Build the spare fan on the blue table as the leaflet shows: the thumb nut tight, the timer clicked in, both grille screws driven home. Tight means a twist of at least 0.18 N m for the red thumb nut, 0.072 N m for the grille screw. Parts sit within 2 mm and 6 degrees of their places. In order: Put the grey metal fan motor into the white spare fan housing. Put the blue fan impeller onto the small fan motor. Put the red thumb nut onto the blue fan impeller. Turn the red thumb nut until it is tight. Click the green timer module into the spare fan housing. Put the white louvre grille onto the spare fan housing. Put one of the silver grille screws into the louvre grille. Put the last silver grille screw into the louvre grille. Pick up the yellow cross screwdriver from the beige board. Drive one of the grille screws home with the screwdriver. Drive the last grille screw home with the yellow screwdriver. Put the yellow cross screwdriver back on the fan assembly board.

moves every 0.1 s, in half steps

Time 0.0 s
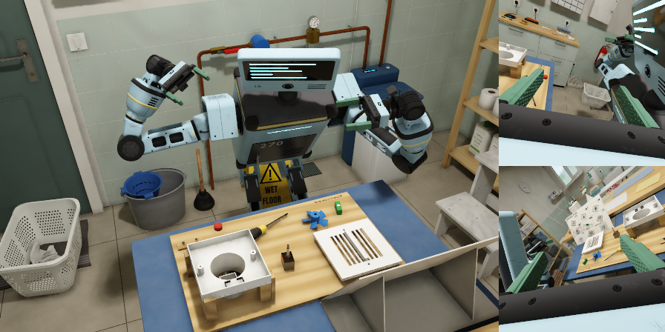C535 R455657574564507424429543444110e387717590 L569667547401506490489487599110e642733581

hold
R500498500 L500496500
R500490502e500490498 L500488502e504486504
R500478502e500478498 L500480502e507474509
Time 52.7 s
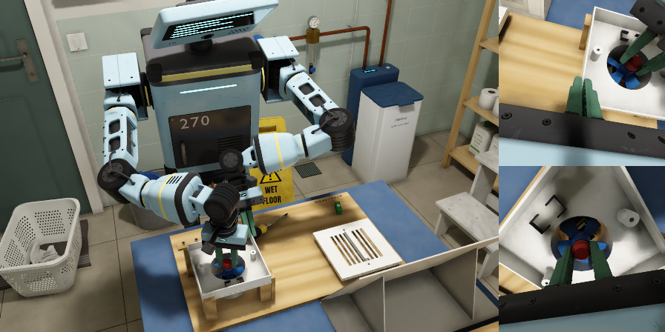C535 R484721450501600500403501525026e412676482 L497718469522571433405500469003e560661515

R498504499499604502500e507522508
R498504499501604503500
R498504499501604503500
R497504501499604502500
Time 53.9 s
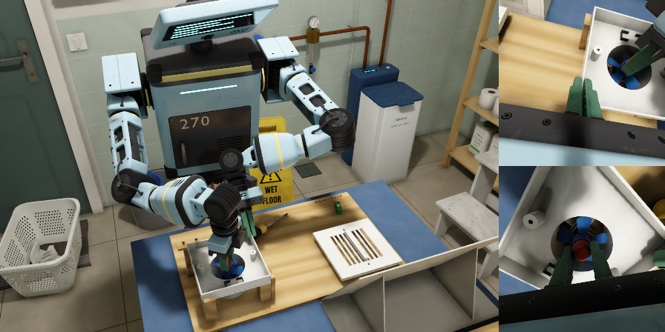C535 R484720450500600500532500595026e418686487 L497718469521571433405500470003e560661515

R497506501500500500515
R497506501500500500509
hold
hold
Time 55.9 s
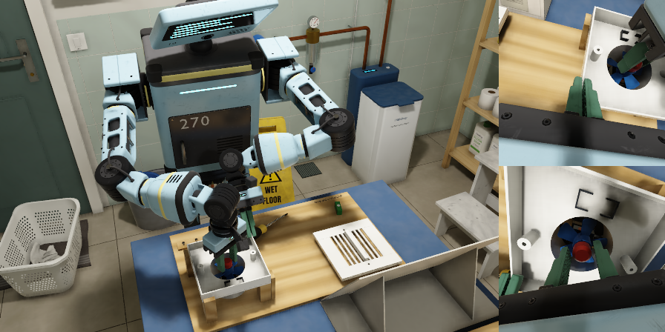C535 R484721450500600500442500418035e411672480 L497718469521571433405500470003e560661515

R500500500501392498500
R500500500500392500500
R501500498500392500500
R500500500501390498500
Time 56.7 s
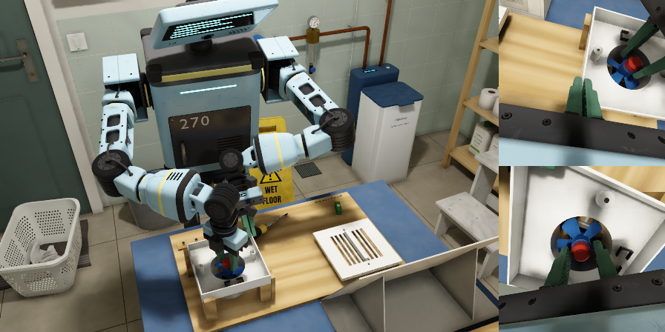C535 R484721450500600500580500440035e411666479 L497718469521571433405500470003e560661515

R500500500501392498500
R500500500500392500500
R500500500500392500500
R500500500500392500500
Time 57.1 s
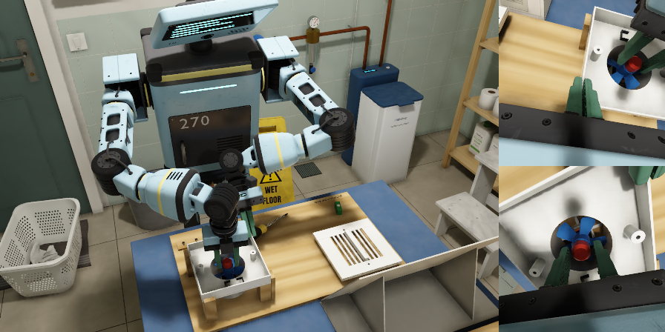C535 R484721450500600500596500528035e411665479 L497718469521571433405500470003e560661515

R500500500500406500500
R500500500500446500500
R500500500500482500500
R500500500
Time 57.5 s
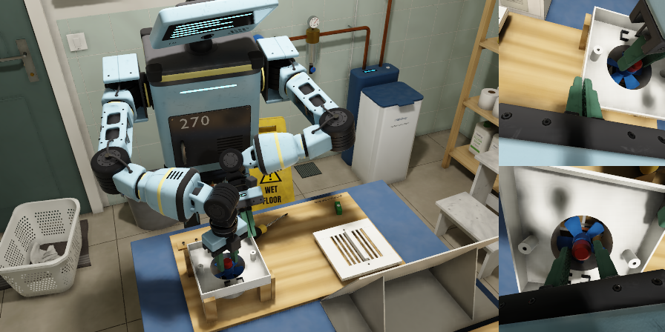C535 R483721450500600500574500567035e411664478 L497718469521571433405500470003e560661515

R500500500500500500465
hold
hold
hold
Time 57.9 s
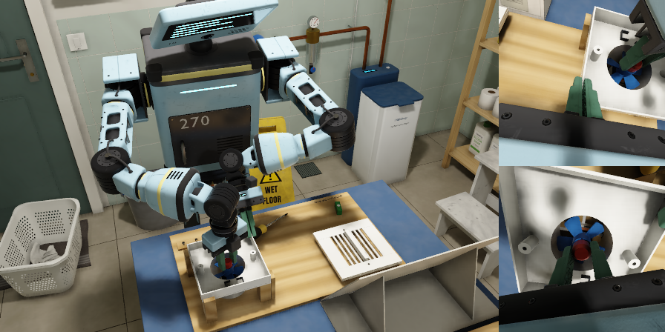C535 R483721450500600500574500567026e411664478 L497718469521571433405500470003e560661515

R500500500500514500500
R500500500500554500500
R500500500500592500500
R500500500500606500500
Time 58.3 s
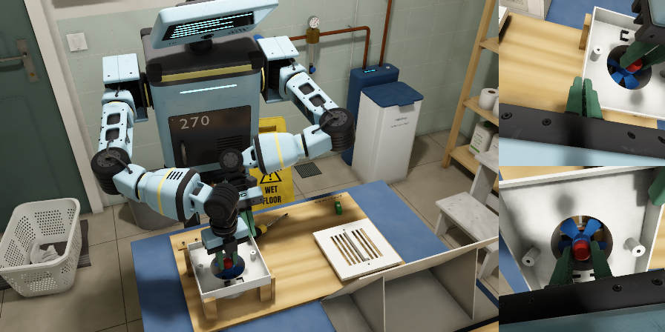C535 R483721450500600500594500535026e411664479 L497718469521571433405500470003e560661515

R500500500500606500500
R500500500500606500500
R502500501500608500500
R502500501500608500500
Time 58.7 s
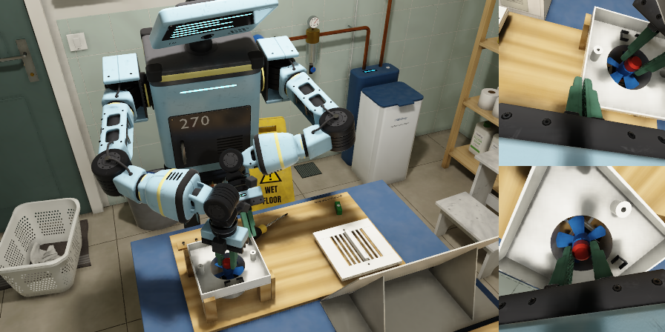C535 R483721450500600500590500456026e411666479 L497718469521571433405500470003e560661515

R502500501500606500500e501516503
R500500500500608500500
R500500500500608500500 L500500500
R500502500500608500500
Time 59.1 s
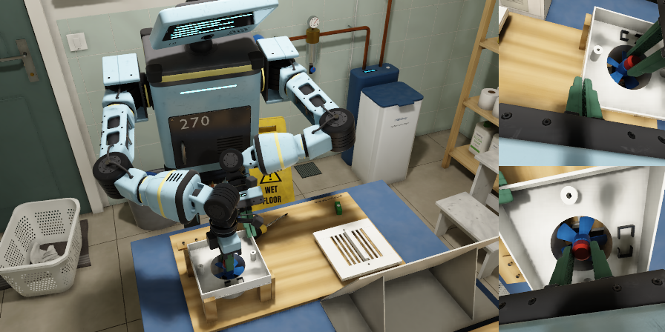C535 R483721450500600500530500405026e411669479 L497718469521571433405500469003e560661515

R500502500500608500500
R500502500500606500500
R500502500499606502500
R500502500499608502500
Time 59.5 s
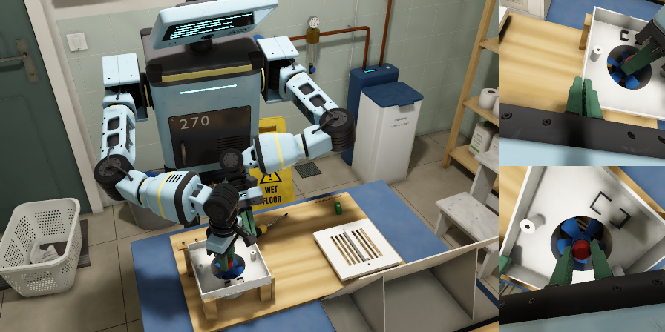C535 R483721450500600500451500413026e411671480 L497718469521571433405500469003e560661515

R500502500499608502500
R500502500499608502500
R500502500499606502500
R498502499499608502500e506520507
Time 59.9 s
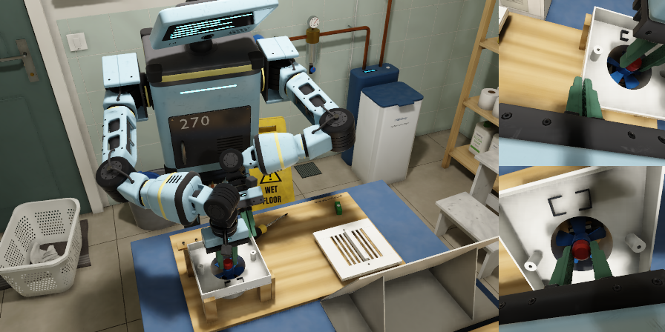C535 R484721450500600500403500474026e412674481 L497718469521571433405500469003e560661515

R498502499499608502500
R498502499499608502500
R498502499499606502500
R498502499499606502500
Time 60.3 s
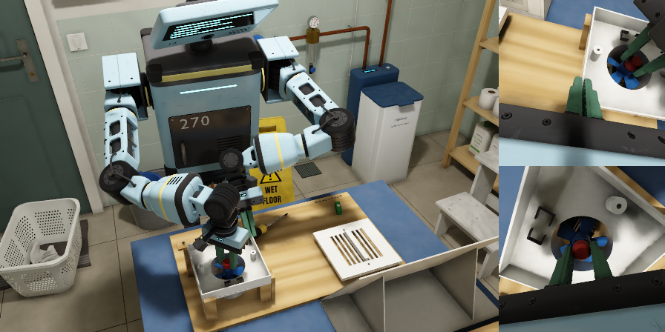C535 R484721450500600500410501544026e413677482 L497718469521571433405500470003e560661515

R497502501501608503500
R497504501501610503500
R497504501499608502500
R497504501499608502500
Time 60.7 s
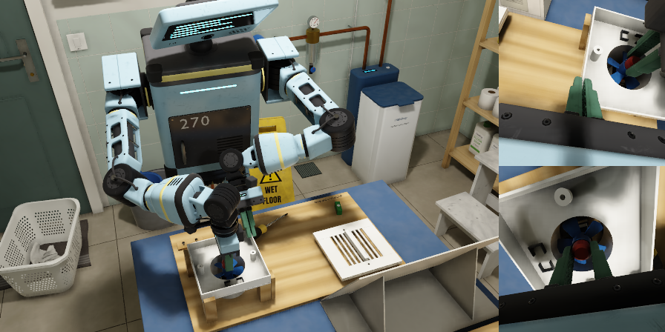C535 R484721450500600499480501598026e414681484 L497718469521571433405500470003e560661515

R497504501501594503500e512522512
R497504501502554501500
hold
hold
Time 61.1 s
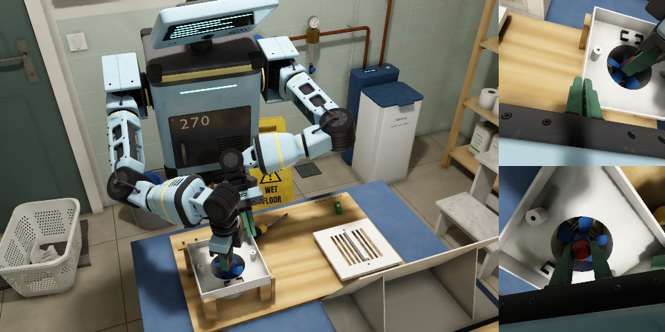C535 R484720450501600500524500597026e416684485 L497718469521571433405500470003e560661515

R498504499502500501515
R498504499502500501509
hold
hold
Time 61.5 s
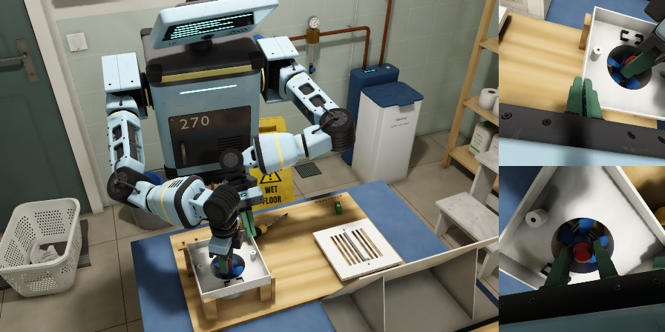C535 R483721449500600500524500597035e416684486 L497718469521571433405500470003e560661515

R502498501500498500500
R502498501500466500500
R500500500500422500500
R498500499501398498500
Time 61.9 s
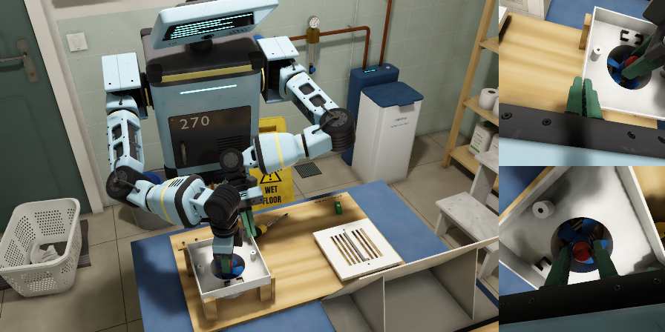C535 R483721450500600500496500600035e415682485 L497718469521571433405500470003e560661515

R502498501501392498500
R502498501501392498500
R501498498501392498500
R499500497501392498500
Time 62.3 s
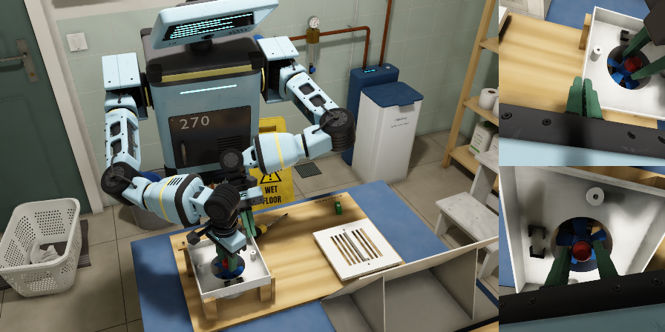C535 R484721450500600500432500573035e413678483 L497718469521571433405500470003e560661515

R500500500501390498500
R500500500501390498500
R501500498501392498500
R500500500501392498500
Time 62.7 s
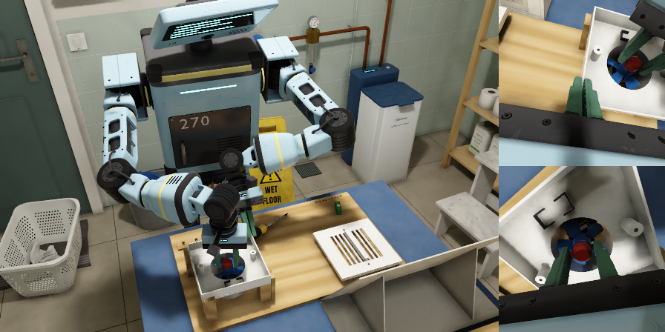C535 R484721450500600500400500499035e412674481 L497718469521571433405500470003e560661515

R500500500501390498500
R500500500501392498500
R500500500501392498500
R502498501500390500500
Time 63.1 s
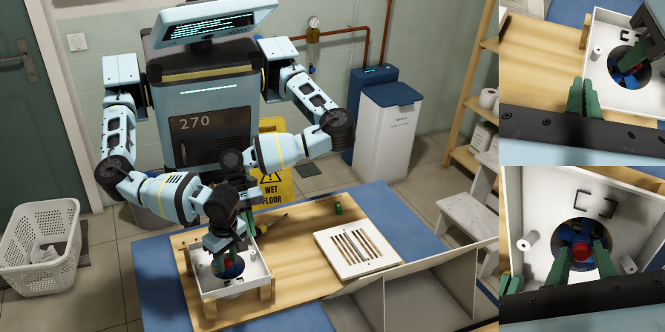C535 R483721450500600500440500420035e411671480 L497718469521571433405500470003e560661515

R500500500500392500500
R501500498501392498500e498496499
R501500498501392498500
R500500500501392498500
